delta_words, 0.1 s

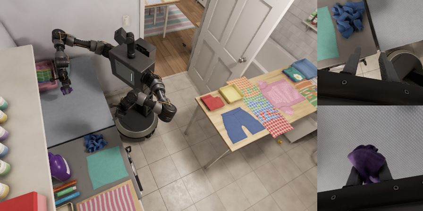R -661 1260 946, -9 98 -18, -53 11 84, 26. L -214 1168 670, -50 87 -6, 4 9 100, 38. Base. Camera 2238, 8 83 56, 100 -9 0

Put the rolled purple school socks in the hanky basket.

R left 23 down 1 away 15 tipnear 2 cw 1 tipright 1 close 1 L right 0 B500500500
